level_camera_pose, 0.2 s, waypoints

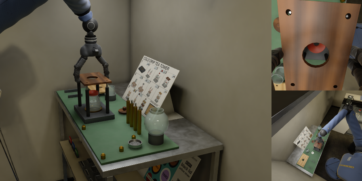R -223 422 1540, 0 100 0, -91 0 -42, 134, tips 0 -80 177, 15 76 178, -15 76 179. Base. Camera 643, 0 31 95, 100 -1 0
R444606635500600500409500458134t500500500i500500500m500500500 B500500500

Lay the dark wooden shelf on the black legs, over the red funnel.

R444606635500600500409500458119t500522503i500482502m500483502
